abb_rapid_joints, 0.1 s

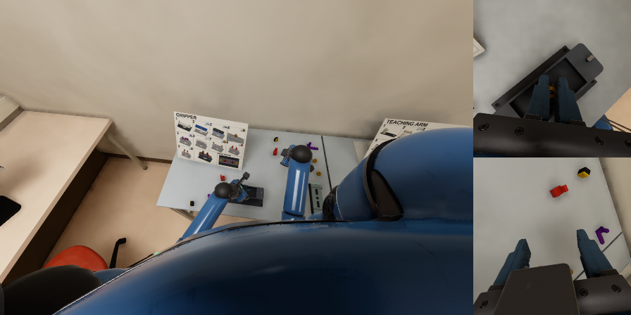R joints 26 -12 127 0 -87 -71, 415 -375 191, 43 -20 -88, 62 -65 45, 69. L joints -48 -6 102 15 -65 153, 334 -142 97, 17 -54 -82, -95 -30 0, 13. Torso joints 786. Base. Head -16 60. Camera 94 -18 895, 48 -13 -87, -27 -96 0
T_ROB_R: MoveAbsJ [25.5,-11.7,126.7,0.1,-86.9,-71.2], vmax, fine, tool0;
T_ROB_R: g_MoveTo 69.2;
T_ROB_L: MoveAbsJ [-47.8,-5.8,101.6,15.0,-64.6,152.7], vmax, fine, tool0;
T_ROB_L: g_MoveTo 13.5;
Set_torso [786.5];
Set_base [0.0,0.0,0.0];
Set_head [-15.7,60.2];

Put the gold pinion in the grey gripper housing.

T_ROB_L: MoveAbsJ [-47.8,-5.7,100.8,15.1,-63.8,152.5], vmax, fine, tool0;
T_ROB_L: g_MoveTo 0.0;
Set_base [0.1,-0.1,0.0];
